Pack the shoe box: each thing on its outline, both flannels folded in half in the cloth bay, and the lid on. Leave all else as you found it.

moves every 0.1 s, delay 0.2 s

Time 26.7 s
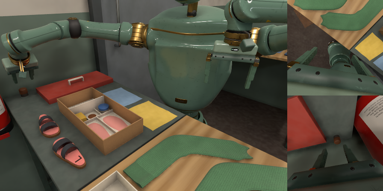C528 R363586434462583540430502429052e416534477 L565563380500600499406500535110e636512364

R486524512e500504502
R490520510e500502501
R493514507
R496507504
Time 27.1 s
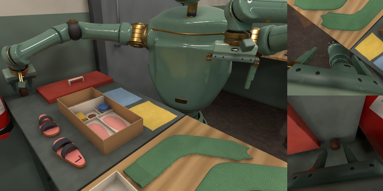C528 R356597439461583541430502429052e415535476 L565563380500600499406500535110e636512364

R499503502
hold
hold
hold
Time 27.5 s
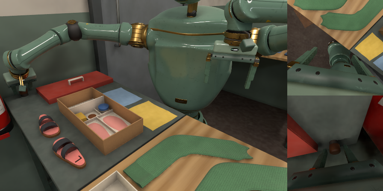C528 R355599440461583540430502429052e415535476 L565563380500600499406500535110e636512364

R500499501500500500473
hold
hold
hold
hold
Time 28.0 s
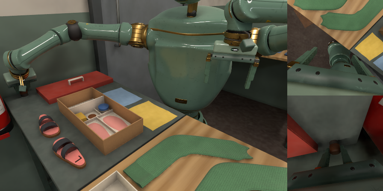C528 R355599440461583540430502429032e415535476 L565563380500600499406500535110e636512364

R501500500500500500492
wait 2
R502495500
R503488499
R505476497
R508467496
R514461493
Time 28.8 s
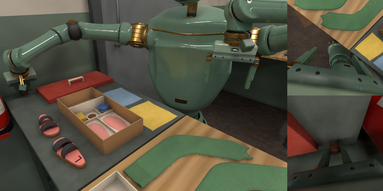C528 R356594440461583540430502428032e416534478 L565563380500600499406500535110e636512364

R520460490
R529468485
R537479482
R541489480
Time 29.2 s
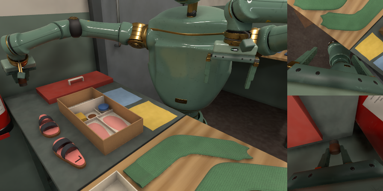C528 R363580436460583540430501428032e416530479 L565563380500600499406500535110e636512364

R543496480
R544498480e502487487
R544498479e503485484
R546499478500501499500e504483479
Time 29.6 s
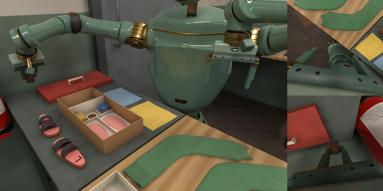C528 R380576428460582540430501428032e417525476 L565563380500600499406500535110e636512364

R547500477e506480476
R547500477e508479472
R546499478e510479470
R546499478e511482469
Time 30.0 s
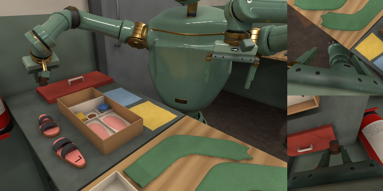C528 R401576417460582540430501429032e419517466 L565563380500600499406500535110e636512364

R546499478e513483468
R547499479e515484468
R546499480e518484467
R546499479e520485466
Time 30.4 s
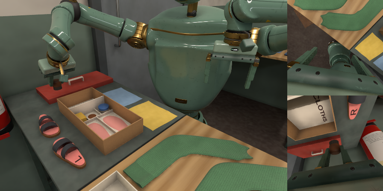C528 R418575409460582540430501429032e425509453 L565563380500600499406500535110e636512364

R546498478e522487465
R546500479e521493466
R543503481e517501469
R533513486e507516474
